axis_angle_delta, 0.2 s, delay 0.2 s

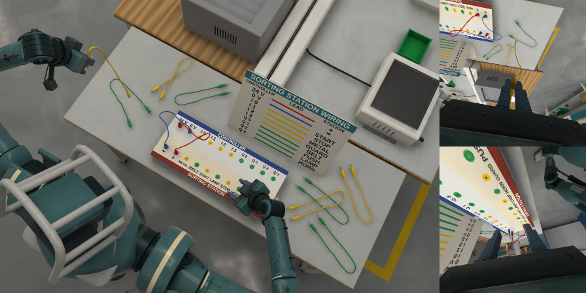R 357 -263 186, 17 62 -77, -97 26 0, 50. L 414 265 503, 42 -4 -91, 9 100 0, 10. Base. Camera 111 -325 1511, 25 13 -96, 49 -87 1

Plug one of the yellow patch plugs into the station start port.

left position: -0.2 -0.2 0.0; rotation: -0.07 -0.02 -1.00 0.2; gripper: 0.0
base: 0.0 0.0 0.0
